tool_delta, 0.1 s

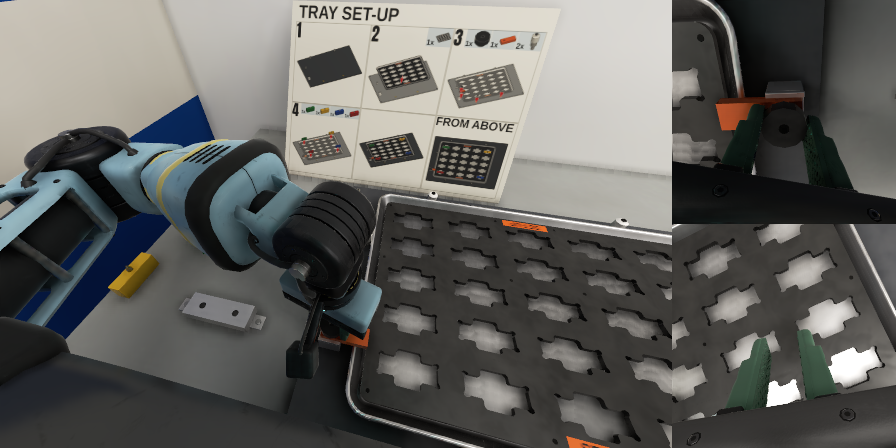R 547 292 127, 22 87 44, 90 -1 -43, 24. L -6 374 143, 1 100 1, -88 1 48, 34. Base. Camera 432, 0 73 68, 100 0 0

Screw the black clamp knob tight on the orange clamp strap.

R500500500 L501500499500500553495 B500500500
